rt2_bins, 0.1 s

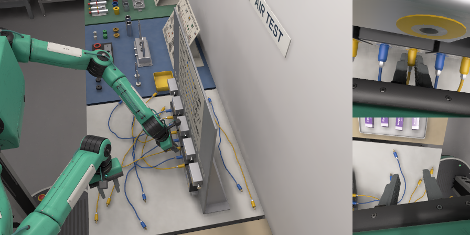R 431 -349 334, 5 -16 -99, -97 -25 -1, 40. L 720 -28 67, 47 0 -88, -1 -100 0, 13. Base. Camera 540 -935 1355, 13 64 -76, 98 -19 0

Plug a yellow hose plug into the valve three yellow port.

0 128 128 128 128 128 128 161 129 128 128 128 128 128 255 128 128 128
